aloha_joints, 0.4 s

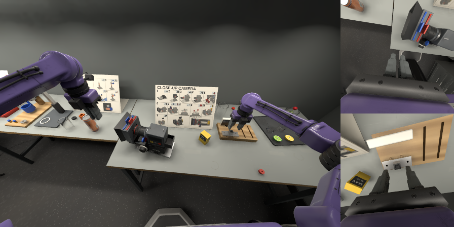R joints 95 62 75 79 -57 -96 -126, 554 -423 972, -1 0 -100, -15 -99 0, 46. L joints 131 61 67 102 -27 -122 -109, 479 298 1185, 1 0 -100, -18 -98 0, 12. Torso joints 818. Base. Camera 132 -4 1537, 70 -3 -71, -4 -100 0
[2.280, 1.056, 1.164, 1.777, -0.471, -2.121, -1.911, 0.13, 1.655, 1.081, 1.304, 1.385, -0.988, -1.674, -2.194, 0.49, 0.818, 0.000, 0.000, 0.000]

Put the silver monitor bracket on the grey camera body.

[2.280, 1.051, 1.161, 1.772, -0.466, -2.125, -1.909, 0.13, 1.644, 1.082, 1.302, 1.385, -1.010, -1.644, -2.220, 0.49, 0.818, 0.000, 0.000, 0.000]
